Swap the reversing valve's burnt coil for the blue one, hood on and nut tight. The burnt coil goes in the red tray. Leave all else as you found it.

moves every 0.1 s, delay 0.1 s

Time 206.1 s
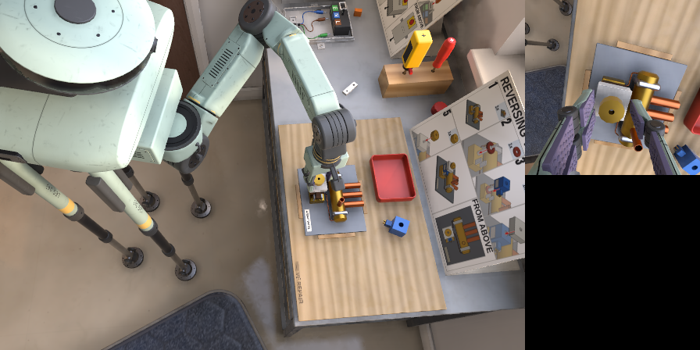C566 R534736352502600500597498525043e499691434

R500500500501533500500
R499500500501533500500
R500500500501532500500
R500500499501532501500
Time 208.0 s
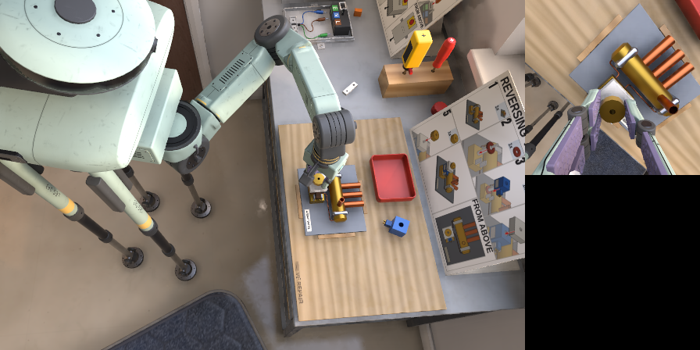C566 R534736352501600500578499438028e508704434

hold
hold
hold
hold
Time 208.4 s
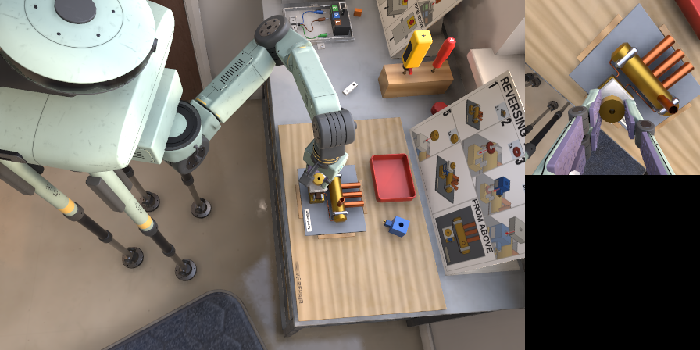C566 R534736352501600500578499438027e508704434

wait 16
R500500500500493500500
R500500500500481500500
R500500500499471500500
R501500501499468499500
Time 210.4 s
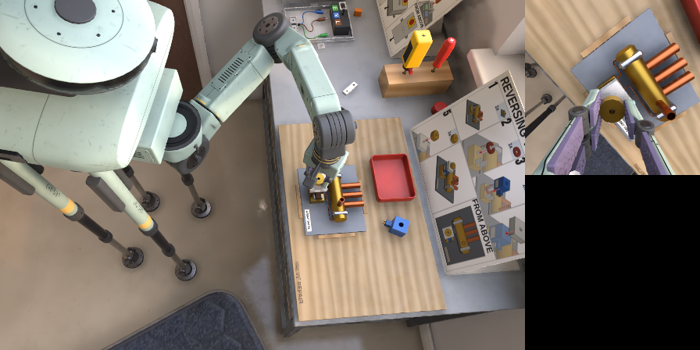C566 R534736352501600501588499453027e507703434

R500500500500468500500
R500500500500468500500
R500500500500468500500
R500500500499468500500
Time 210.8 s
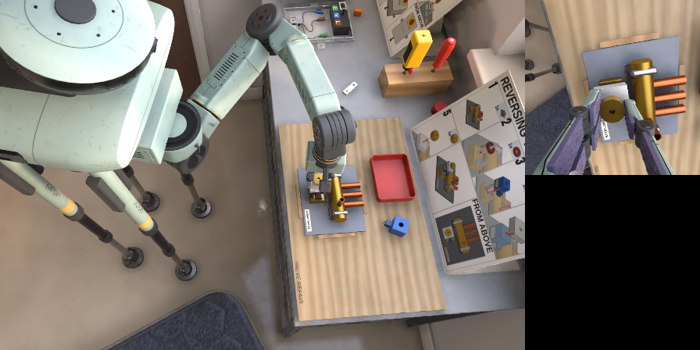C566 R534736352501600501600499497027e503696434

R500500500499468500500
R500500500499475499500
R500500500500488499500
R500500500500497500500
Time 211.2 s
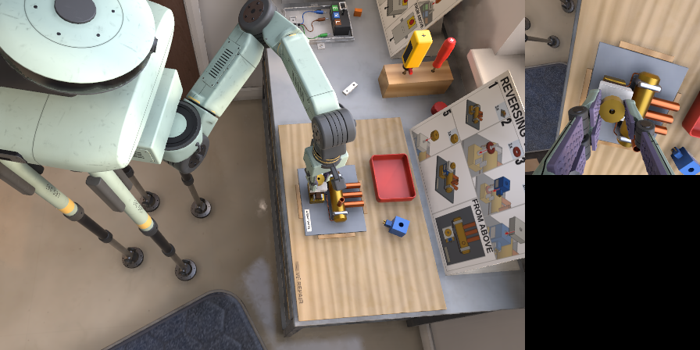C566 R534736352502600500594499534027e499690434

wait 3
R500499500
hold
hold
R500499500
hold
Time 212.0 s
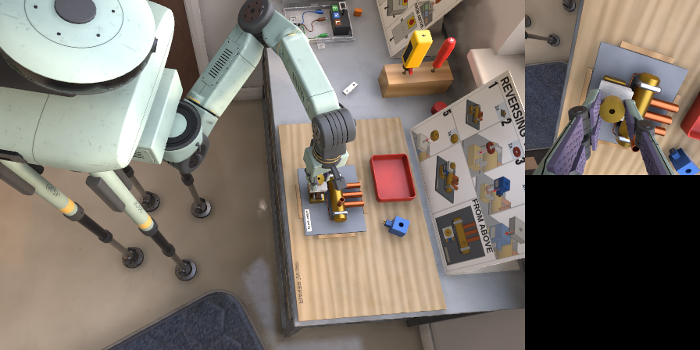C566 R534735352502600500593499537027e499689434

R500498500
hold
R500499501
hold
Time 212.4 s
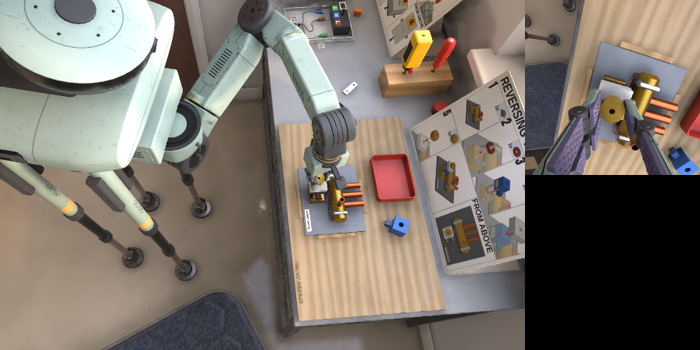C566 R534735352502600500593499537027e499689434

R500499500
hold
R500499500
hold
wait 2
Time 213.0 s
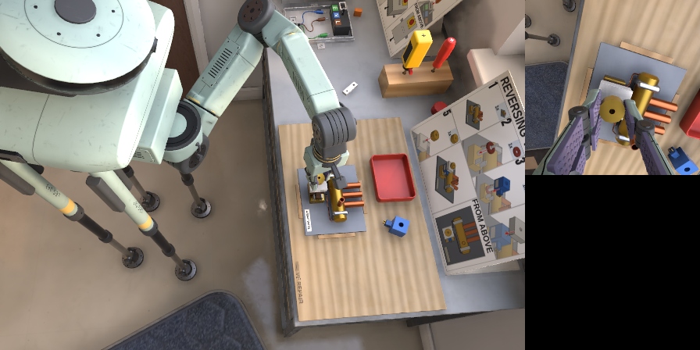C566 R534735352502600500593499537027e498689434

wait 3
R500501500
hold
R500502500
hold
R500502500
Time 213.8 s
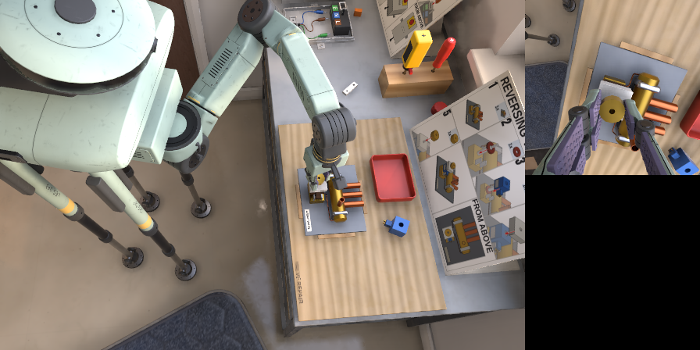C566 R534735352502600500593499537027e499689434

hold
hold
hold
R500500500500500500516
hold
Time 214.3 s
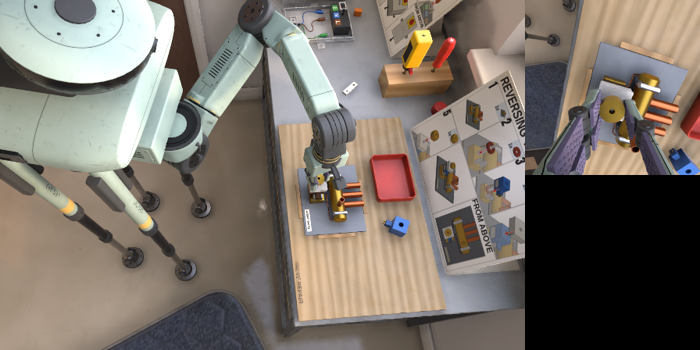C566 R534736352502600500593499537027e499689434

hold
hold
hold
hold
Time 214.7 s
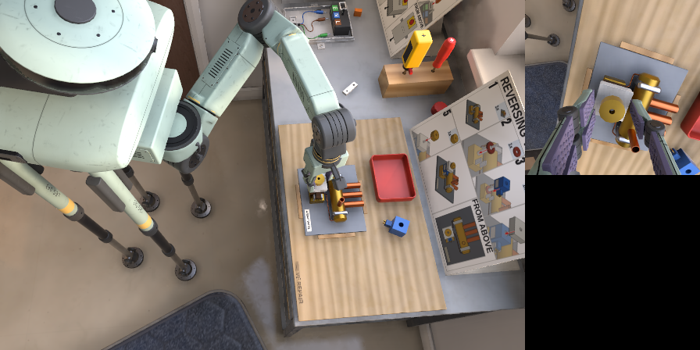C566 R534736352502600500593499537043e499689435

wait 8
R500500500500500500460
R500500500500500500460
R500500500500500500460
R500500500500500500461
hold
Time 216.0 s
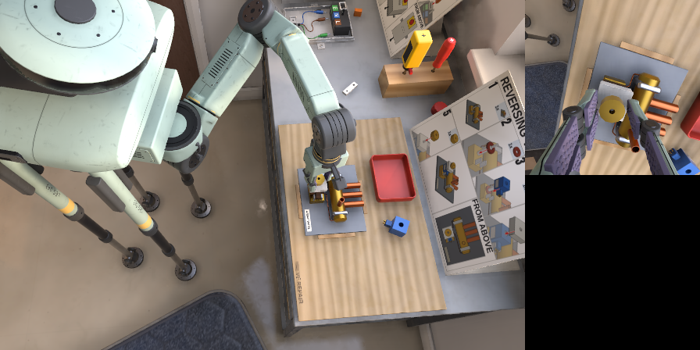C566 R534736352502600500593499537032e499689434

hold
hold
hold
hold
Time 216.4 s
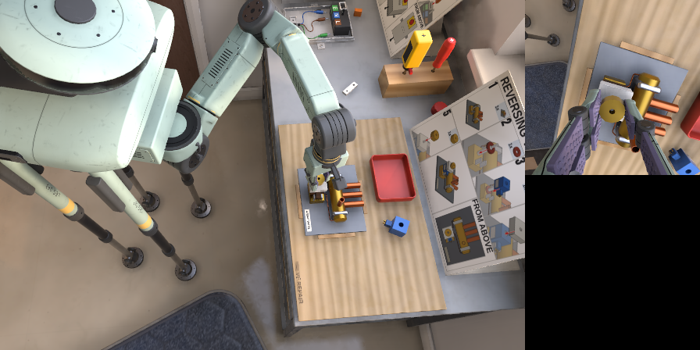C566 R534736352502600500593499537027e499689434

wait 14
R500500500500500500515
hold
hold
hold
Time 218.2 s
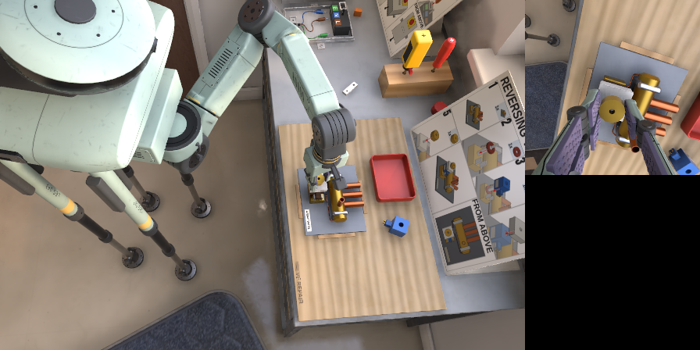C566 R534736352502600500593499537032e499689434

hold
hold
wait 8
R500500500500507500500
R500500500500519500500
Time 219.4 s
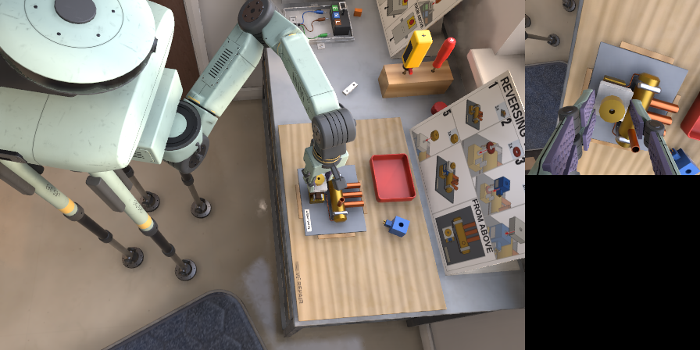C566 R534736352502600500593499537042e499689434

R500500500501529500500
R500500500501532500500
R500500500501532500500
R500500500500532500500
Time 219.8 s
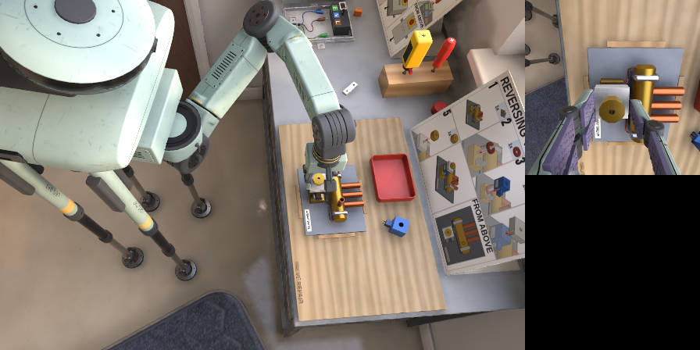C566 R534736352502600500600498502042e502695435

R500500500500532500500
R500500500501532500500
R500501500501532500500
R500501499501532500500
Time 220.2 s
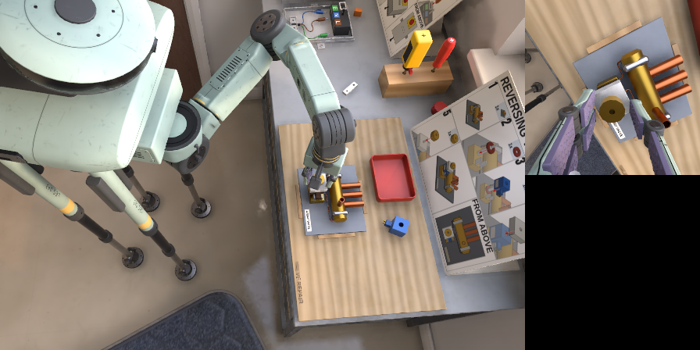C566 R534735353502600500590498457042e506702434

R500500500501533500500
R500500500501533500500
R500500500501532500500
R500500500501532500500
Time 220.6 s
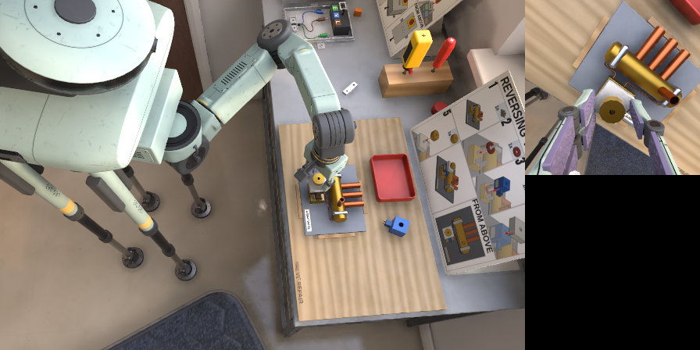C566 R534736352502600500561499421042e510708433

R500500499501532501500
R500500499501532501500
R500500500501532500500
R500500500500532500500
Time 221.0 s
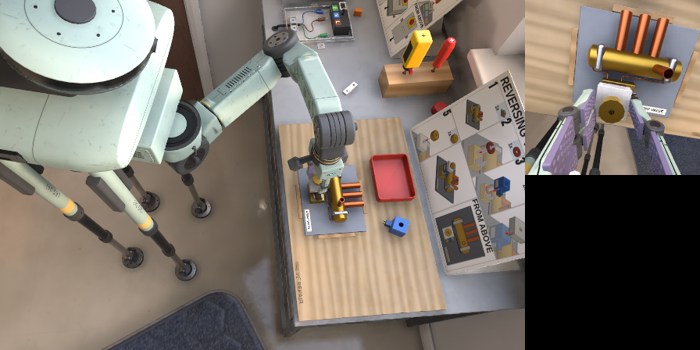C566 R534736352501600501520500402042e514714431

R500500500500525500500
hold
R500500501
R500500501500500500500
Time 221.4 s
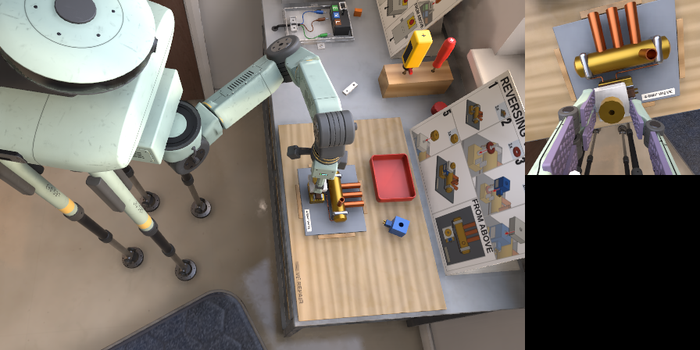C566 R534735352502600500485500401042e515717430

hold
hold
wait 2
R500500499500500500460
R500500499500500500460
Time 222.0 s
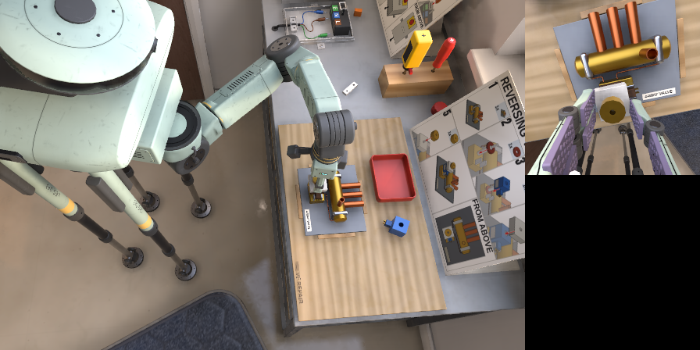C566 R534736353502600500485500401042e515717430

R500500500500500500460
hold
hold
hold
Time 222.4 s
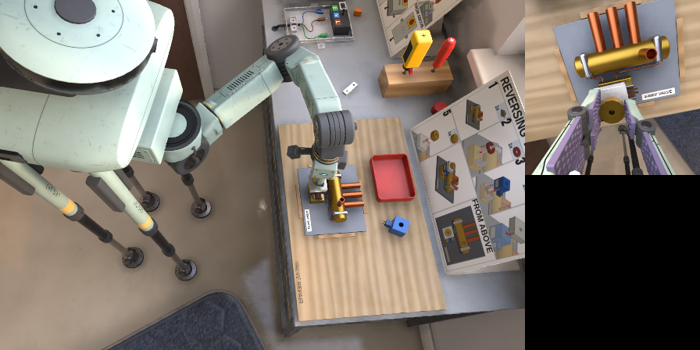C566 R534736352502600500485500401028e515717430

hold
hold
hold
hold
